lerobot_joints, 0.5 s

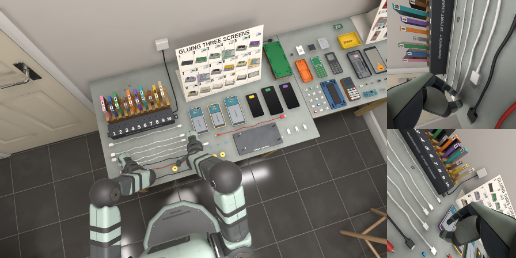R joints 140 2 14 122 23 18 2, 500 -192 96, 1 -17 -99, 100 2 0, 9, tips 12 24 105, 13 54 106, 5 37 62, -8 34 56. L joints 114 -11 33 103 65 17 9, 503 153 23, 0 55 -84, -100 0 0, 4, tips 13 -27 104, 14 -50 105, 5 -37 54, -8 -34 48. Torso joints 697. Base. Camera 259 -100 1253, 25 -9 -96, -28 -96 2
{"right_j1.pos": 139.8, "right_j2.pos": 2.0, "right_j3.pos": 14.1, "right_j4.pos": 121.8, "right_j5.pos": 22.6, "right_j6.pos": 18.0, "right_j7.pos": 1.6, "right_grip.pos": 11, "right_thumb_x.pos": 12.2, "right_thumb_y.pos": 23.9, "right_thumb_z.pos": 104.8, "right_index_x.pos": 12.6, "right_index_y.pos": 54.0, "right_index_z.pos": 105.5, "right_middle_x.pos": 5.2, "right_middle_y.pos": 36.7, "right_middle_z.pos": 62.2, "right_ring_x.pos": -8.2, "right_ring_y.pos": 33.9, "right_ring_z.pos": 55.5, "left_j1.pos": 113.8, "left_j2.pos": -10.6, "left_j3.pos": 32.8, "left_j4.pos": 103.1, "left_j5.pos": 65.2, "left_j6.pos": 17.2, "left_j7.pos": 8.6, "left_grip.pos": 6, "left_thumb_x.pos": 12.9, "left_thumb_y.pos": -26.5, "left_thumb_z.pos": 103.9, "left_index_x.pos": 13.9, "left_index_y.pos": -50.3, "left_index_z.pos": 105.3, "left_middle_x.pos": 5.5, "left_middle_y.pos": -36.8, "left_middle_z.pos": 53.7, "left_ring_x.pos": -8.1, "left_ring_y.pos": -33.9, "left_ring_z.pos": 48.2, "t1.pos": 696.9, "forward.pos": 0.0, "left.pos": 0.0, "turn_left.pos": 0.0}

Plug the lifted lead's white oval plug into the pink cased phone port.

{"right_j1.pos": 135.3, "right_j2.pos": -8.1, "right_j3.pos": 16.6, "right_j4.pos": 118.6, "right_j5.pos": 31.0, "right_j6.pos": 16.7, "right_j7.pos": 8.8, "right_grip.pos": 11, "right_thumb_x.pos": 12.3, "right_thumb_y.pos": 23.7, "right_thumb_z.pos": 104.8, "right_index_x.pos": 12.5, "right_index_y.pos": 54.6, "right_index_z.pos": 105.6, "right_middle_x.pos": 4.6, "right_middle_y.pos": 36.5, "right_middle_z.pos": 62.3, "right_ring_x.pos": -8.5, "right_ring_y.pos": 34.6, "right_ring_z.pos": 55.4, "left_j1.pos": 116.7, "left_j2.pos": -4.9, "left_j3.pos": 33.8, "left_j4.pos": 107.4, "left_j5.pos": 60.1, "left_j6.pos": 20.1, "left_j7.pos": 8.0, "left_grip.pos": 0, "left_thumb_x.pos": 14.3, "left_thumb_y.pos": -35.8, "left_thumb_z.pos": 101.1, "left_index_x.pos": 15.0, "left_index_y.pos": -41.3, "left_index_z.pos": 102.3, "left_middle_x.pos": 5.5, "left_middle_y.pos": -37.8, "left_middle_z.pos": 53.0, "left_ring_x.pos": -8.1, "left_ring_y.pos": -35.8, "left_ring_z.pos": 46.5, "t1.pos": 696.9, "forward.pos": 0.1, "left.pos": 0.0, "turn_left.pos": 0.0}
